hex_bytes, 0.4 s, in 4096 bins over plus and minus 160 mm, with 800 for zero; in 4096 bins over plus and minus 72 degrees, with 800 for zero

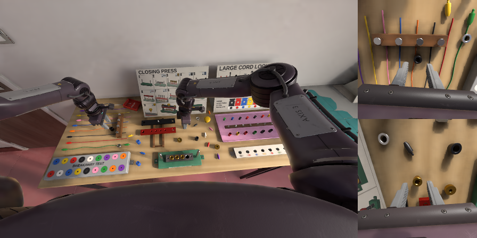R 34 643 391, 0 100 0, 8 -1 -100, 39. L -421 626 379, 0 100 0, 9 0 -100, 38. Base. Head -2 56. Camera 695, 0 83 55, 100 0 0

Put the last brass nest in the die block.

7FF8088FC800800800A47800800800800800800A8A800800800800800
